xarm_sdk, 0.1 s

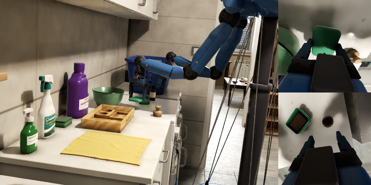R 554 -112 116, 30 3 -95, 6 -100 -1, 75. L 582 215 79, 0 0 -100, -100 1 0, 79. Base. Camera -174 2042 479, 37 -91 -18, -92 -39 7
right.set_servo_cartesian([554.4, -112.1, 115.5, -179.3, -17.5, 3.1])
right.set_gripper_position(674)
left.set_servo_cartesian([581.5, 215.5, 78.6, -179.8, -0.1, -90.8])
left.set_gripper_position(716)
base.move(0.0, 0.0, 0.0)

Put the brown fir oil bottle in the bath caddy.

right.set_servo_cartesian([554.3, -128.9, 115.0, -179.5, -19.5, 8.2])
right.set_gripper_position(701)
left.set_servo_cartesian([583.0, 210.6, 82.2, -179.8, -0.1, -89.3])
left.set_gripper_position(646)
base.move(-0.1, 0.1, 0.0)
